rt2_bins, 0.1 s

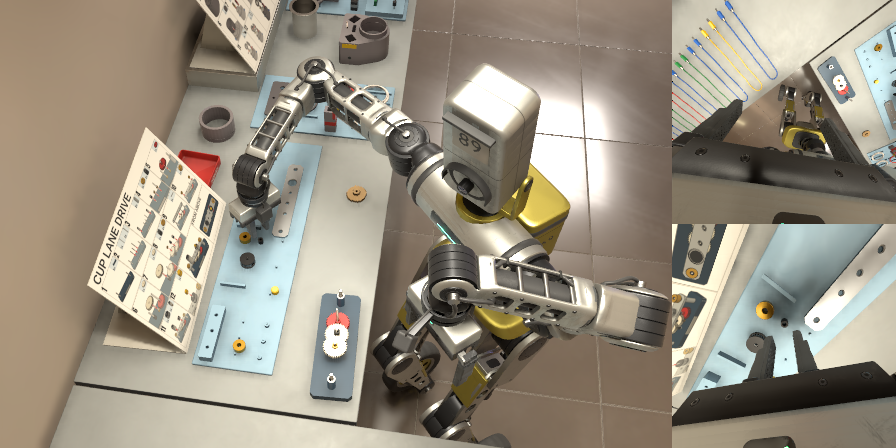R 352 -376 76, 0 0 -100, -99 -16 0, 26. L 331 232 474, 0 0 -100, 0 -100 0, 110. Base. Camera 714 584 1482, -30 -50 -81, -85 52 -1

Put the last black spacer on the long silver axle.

0 128 127 122 128 128 128 196 128 128 128 128 128 128 0 128 128 128
